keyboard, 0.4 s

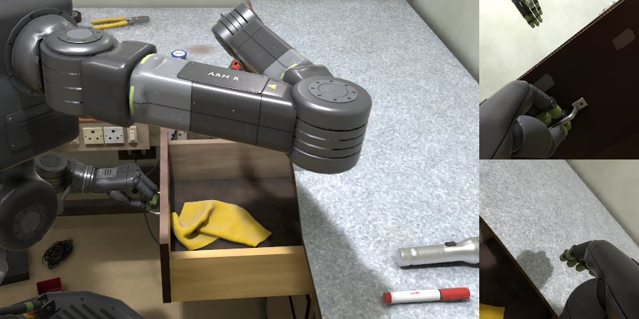R 100 594 932, -3 100 -1, 92 4 39, 96, tips 15 -13 123, 21 106 124, 4 106 125, -13 106 122, -27 101 104. L -157 837 946, 65 76 1, -76 65 -7, 0, tips 16 -50 121, 23 -54 125, 5 -46 122, -10 -43 56, -22 -42 51. Camera 1487, 2 60 80, 100 -4 0

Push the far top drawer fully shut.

R> d20 r15 s5 i1 q3 l1 x1
